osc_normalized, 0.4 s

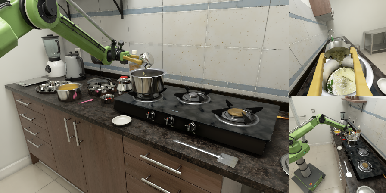R 665 678 271, 70 -71 -10, -71 -70 0, 85. Camera 515 -379 472, 12 93 -35, 99 -14 -3

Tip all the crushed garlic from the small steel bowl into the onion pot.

[-0.037, 0.037, 0.034, -0.266, -0.261, 0.001, -0.40]
